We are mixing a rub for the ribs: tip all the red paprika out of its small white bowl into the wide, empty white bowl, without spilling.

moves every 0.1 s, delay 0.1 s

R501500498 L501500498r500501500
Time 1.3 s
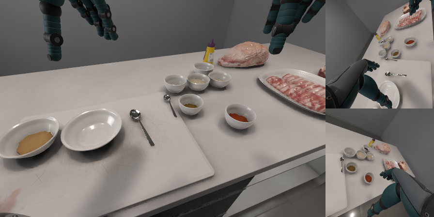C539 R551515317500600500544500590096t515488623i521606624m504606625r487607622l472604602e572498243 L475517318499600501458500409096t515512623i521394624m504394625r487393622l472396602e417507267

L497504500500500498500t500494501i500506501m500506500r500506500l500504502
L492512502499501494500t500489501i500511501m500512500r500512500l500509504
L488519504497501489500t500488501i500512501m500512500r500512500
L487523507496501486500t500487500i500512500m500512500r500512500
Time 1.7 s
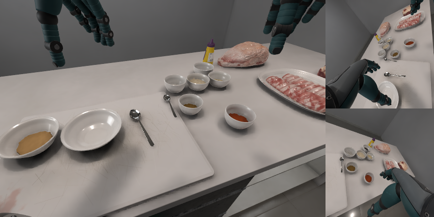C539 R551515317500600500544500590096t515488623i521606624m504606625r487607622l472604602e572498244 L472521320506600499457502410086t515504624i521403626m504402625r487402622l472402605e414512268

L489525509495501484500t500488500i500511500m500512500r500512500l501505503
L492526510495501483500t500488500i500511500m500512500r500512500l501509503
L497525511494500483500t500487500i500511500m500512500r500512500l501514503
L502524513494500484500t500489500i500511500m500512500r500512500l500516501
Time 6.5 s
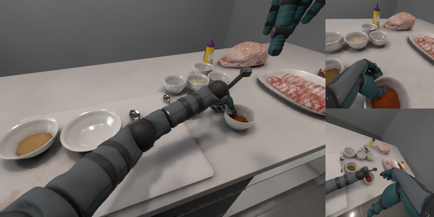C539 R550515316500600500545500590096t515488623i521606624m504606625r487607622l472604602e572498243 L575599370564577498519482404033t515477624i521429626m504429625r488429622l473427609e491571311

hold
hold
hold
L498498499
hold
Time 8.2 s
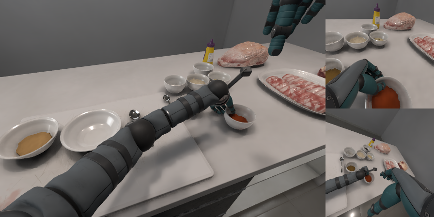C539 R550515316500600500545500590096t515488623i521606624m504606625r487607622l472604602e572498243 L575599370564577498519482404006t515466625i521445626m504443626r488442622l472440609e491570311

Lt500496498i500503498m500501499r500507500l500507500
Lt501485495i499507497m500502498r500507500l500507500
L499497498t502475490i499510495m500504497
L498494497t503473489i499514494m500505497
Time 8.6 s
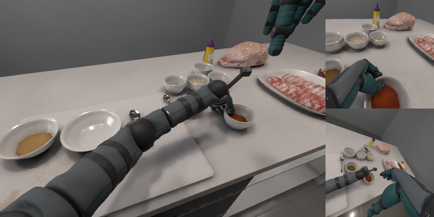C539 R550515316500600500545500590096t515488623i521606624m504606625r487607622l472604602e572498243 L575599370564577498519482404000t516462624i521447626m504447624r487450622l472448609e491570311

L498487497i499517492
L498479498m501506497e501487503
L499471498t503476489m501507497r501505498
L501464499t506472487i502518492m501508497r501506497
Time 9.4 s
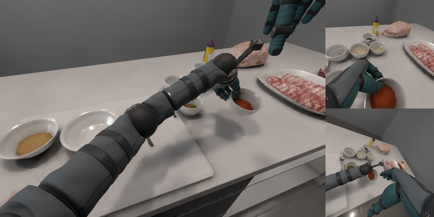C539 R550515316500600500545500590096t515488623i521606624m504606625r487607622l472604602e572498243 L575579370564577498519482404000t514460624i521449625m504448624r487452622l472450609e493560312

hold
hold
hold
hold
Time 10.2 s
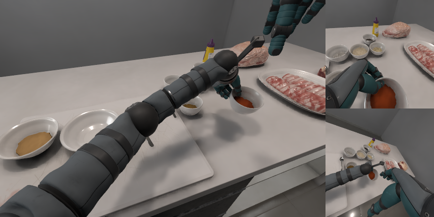C539 R550515316500600500545500590096t515488623i521606624m504606625r487607622l472604602e572498243 L575578370564577498519482404000t514460624i520448625m504448624r487452621l472450609e493559312

hold
L487499500499501500500
L473498502499502500500t507468483m501509495
L460497503500503499500
L452497501500504499500e457511510
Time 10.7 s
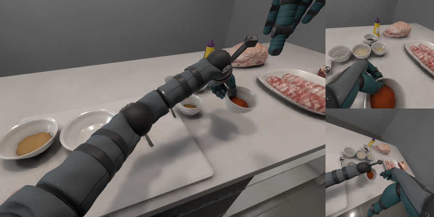C539 R550515316500600500545500590096t515488623i521606624m504606625r487607622l472604602e571498243 L569578371564577497518481403000t514460624i520448625m504448624r487452621l472450609e488561314

L448496501499505500500
L447494500499505500500
L448492498499506500500
L448490497500506500500
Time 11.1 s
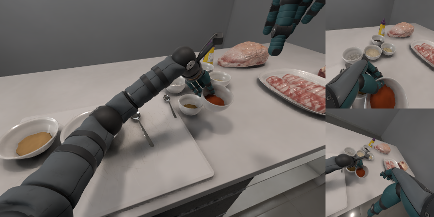C539 R550515316500600500544500590096t515488623i521606624m504606625r487607622l472604602e572498242 L548576372564576493512481402000t515460624i520448625m504448624r487452621l472450609e468566317

L447488495500506500500
L446489493499507500500e458497493
L447492494499507500500
L447493495499507500500
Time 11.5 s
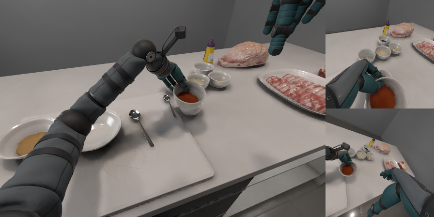C539 R550515316500600500545500590096t515488623i521606624m504606625r487607622l472604602e572498243 L525572370563576487502481402000t515460624i520448625m504448624r487452621l472450609e448566315

L447495494499508500500
L445496494500509500500
L444496495500510500500
L445496494501510502500
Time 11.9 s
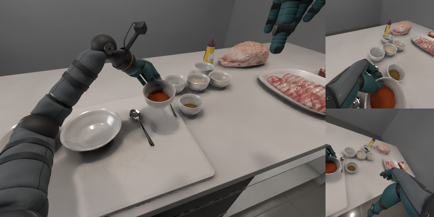C539 R550515316500600500544500590096t515488623i521606624m504606625r487607622l472604602e572498243 L501570368562576480491481402000t515460624i520448625m504448624r487452621l472450609e432565308

L446498493502510505500
L448498492504511507500
L452495493507512509500
L457492494509512510500
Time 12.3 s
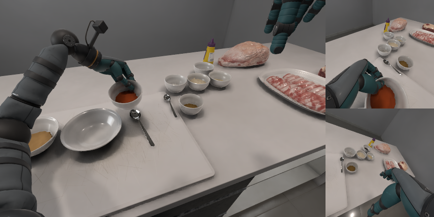C539 R551515316500600500545500590096t515488623i521606624m504606625r487607622l472604602e573498243 L476569366553580473476484404000t515460624i520448625m504448624r487453621l472450609e422561302

L464493495510511511500
L471496496511511511500
L478498496512510511500
L484498496512510511500t507469484i499519491m501509495
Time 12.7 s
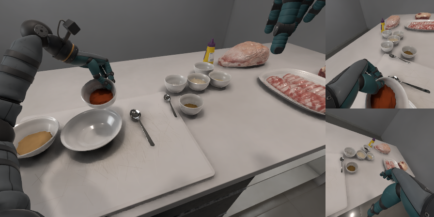C539 R551515316500600500545500590096t515488623i521606624m504606625r487607622l472604602e573498243 L459567365536591479462494408000t515460624i520448625m504448624r487453621l472450609e418558299

L488497496512510511500
L491497495512510511500
L494498495511510510500
L496499494511511510500
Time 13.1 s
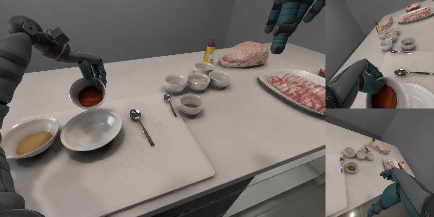C539 R551515316500600500545500590096t515488623i521606624m504606625r487607622l472604602e573498243 L453566365517598493448503415000t516460624i522448625m504449624r488454621l472450609e415556295

L498500494512511510500
L500501493512511509500t505469484m501509494r500501500
L502502492512511509500
L504502490512511509500
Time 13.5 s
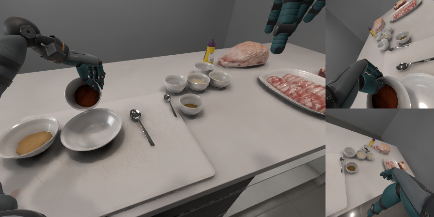C539 R551515316500600500545500590096t515488623i521606624m504606625r487607622l472604602e573498243 L451566364503600509434509426000t516460624i522448625m503449623r488454620l472450609e410553290

L507503489512510509500t504469484m502508495r500499500
L508503489512510509500
L509502489513511508500r501500500
L509502489513511508500r501502499
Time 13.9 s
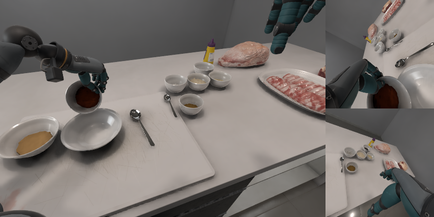C539 R551515316500600500545500590096t515488623i521606624m504606625r487607622l472604602e573498243 L453568361492596528421511439000t517460624i522448626m505449623r488454621l472450609e405544280

L508503489513511508500
L508503489513511508500
L508503488513510508500
L507503487512509507500
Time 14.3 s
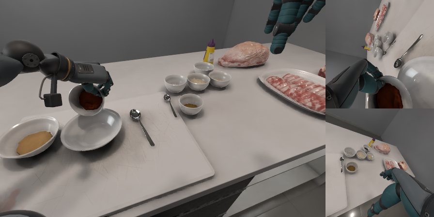C539 R551515316500600500545500590096t515488623i521606624m504606625r487607622l472604602e573498243 L457569357487587548411511456000t517460624i522448626m505449623r489455620l472450609e403538272

L506503487512509506500
L506503488512509506500
L505503488511508506500t503470485
L505502489511507505500
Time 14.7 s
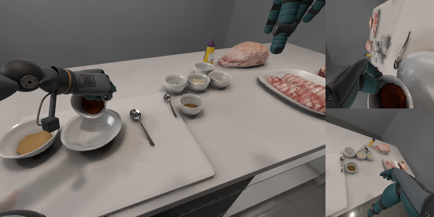C539 R551515316500600500545500590096t515488623i521606624m504606625r487607622l472604602e573498243 L460571353487574566405509471000t517460624i522448626m505449623r489456620l472450609e402534264

L504501489511507504500
L504501489511507505500
L503502489511507505500
L502502489511506504500t501471485i497521489
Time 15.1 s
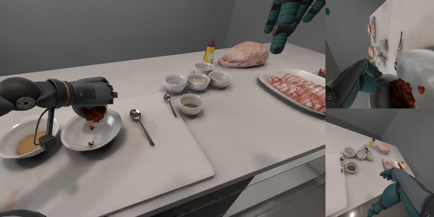C539 R551515316500600500545500590096t515488623i521606624m504606625r487607622l472604602e573498243 L462571349490561579402506483000t518460624i522447626m505450623r489456620l472450609e402532258

L502501490511506503500
L502501489511507503500
L502500489511506503500
L501499489512506502500
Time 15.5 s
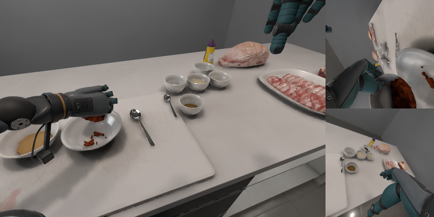C539 R551515317500600500545500590096t515488623i521606624m504606625r487607622l472604602e573498243 L462572345496546589400503494000t518459624i522447626m505450622r489456620l472450609e402531251

L501498489512506502500
L500498489512506502500
L500496489512507501500t499472485m499506496
L499494489512507501500
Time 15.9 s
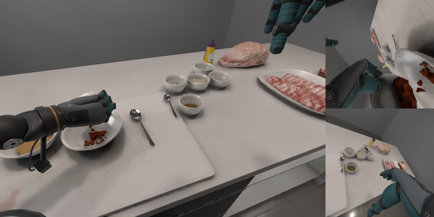C539 R551515317500600500545500590096t515488623i521606624m504606625r487607622l472604602e573498244 L463571341504529596400501503000t519459624i522447626m505450622r489456620l472450609e403529246

L498492489512506500500
L497491489512506499500
L497490489512506499500
L497491490512506498500t498473486i497523488m501506497
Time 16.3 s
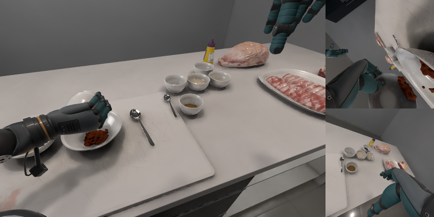C539 R551515317500600500545500590096t515488623i521606624m504606625r487607622l472604602e573498244 L462567337513511598401500514000t519459623i522446626m503451622r489456620l472450609e404526243

L496491490512506497500
L496491491512506497500
L496491491512506497500
L495491492512507496500t498473487i499525487m501505497
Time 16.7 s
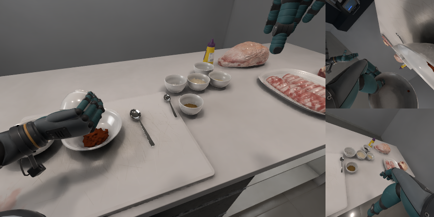C539 R551515317500600500545500590096t515488623i521606624m504606625r487607622l472604602e573498244 L460563333523492597403501523000t518459623i520446626m504451622r489456620l472450609e404527241

L495491493512507495500
L495492493511506495500
L495493494509505496500t497473487
L497494495506504497500
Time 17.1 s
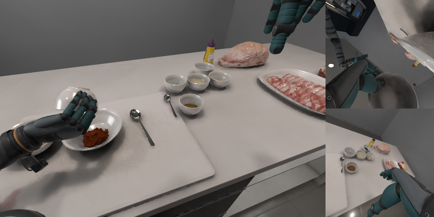C539 R551515317500600500545500590096t515488623i521606624m504606625r487607622l472604602e573498244 L458559330531473591406503533000t518459623i521446626m504451622r489456620l472450609e403531243

L499496497503502498500
L500498498502501499500
Lt496474486
hold
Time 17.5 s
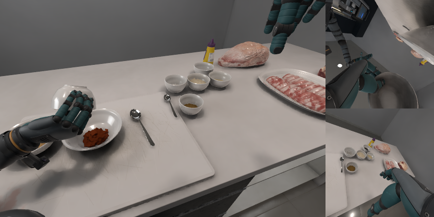C539 R551515317500600500545500590096t515488623i521606624m504606625r487607622l472604602e573498244 L457557329534467588407504537000t518459624i521446626m504451622r489456620l472450609e402532244

hold
hold
L502499498t495474487
hold
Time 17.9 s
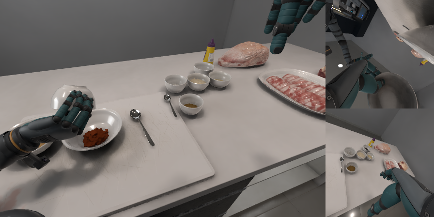C539 R551515317500600500545500590096t515488623i521606624m504606625r487607622l472604602e573498244 L457557329534467588407504537000t518459623i521446626m504451622r489456620l472450609e402532244

hold
hold
L501498498496500500500
L501498498491500500500
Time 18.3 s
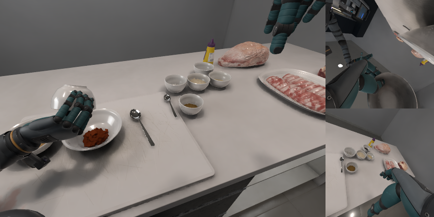C539 R551515317500600500545500590096t515488623i521606624m504606625r487607622l472604602e573498244 L457557329534467588407504537000t517459623i521446626m504451622r489456620l472450609e402532244

L502499499487500499500
L503500500485499498500t494474487i498525487
L504501502483499497500
L504503505482499497500
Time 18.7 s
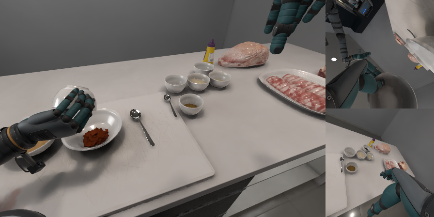C539 R551515317500600500545500590096t515488623i521606624m504606625r487607622l472604602e573498244 L458557329533483593407513535000t517459623i521446626m504451622r489456620l472450609e404527242

L505504507482499496500
L505505508483498495500
L508506509483498495500
L511506511483498494500
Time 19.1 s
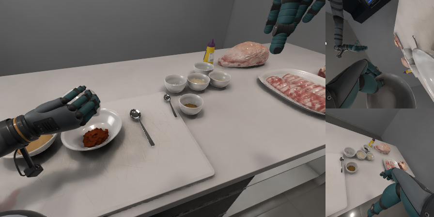C539 R551515317500600500545500590096t515488623i521606624m504606625r487607622l472604602e573498244 L460560333530507595408528527000t517459623i522446626m504450623r489456620l472450609e406522244

L512505513483497494500
L512504514483497493500
L514503515484497492500
L515501517484497492500
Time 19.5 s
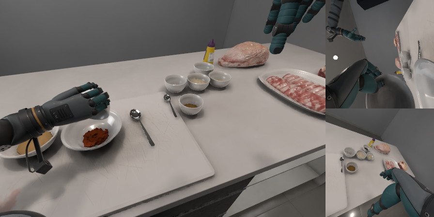C539 R551515317500600500545500590096t515488623i521606624m504606625r487607622l472604602e573498244 L465564340529530591411543514000t516459623i522447626m504450623r489456620l472450609e406522251

L517499518484497492500
L520497519485497491500
L521497519485497491500
L522498519485497491500
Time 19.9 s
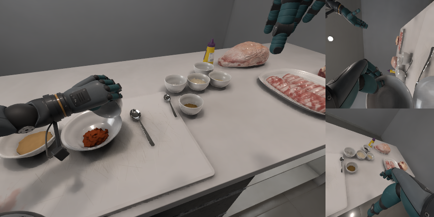C539 R551515317500600500545500590096t515488623i521606624m504606625r487607622l472604602e573498243 L472565348530548582417556498000t516460624i522448625m504450623r489456620l472450609e405525260

L525498519485496491500
L525499518486496491500
L519499512490498493500i497522489m501507496e498539523
L514499507494499495500e499537518
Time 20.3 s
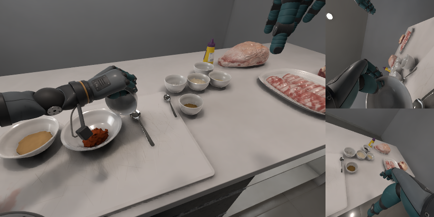C539 R551515316500600500545500590096t515488623i521606624m504606625r487607622l472604602e572498243 L483565357534562571426564479000t515460624i521448625m504450623r489455620l472450609e404535272

L512497505496499497500
L512498505496499497500
L512499505495499497500
L514499507494499496500t497471486i497520490r500502499
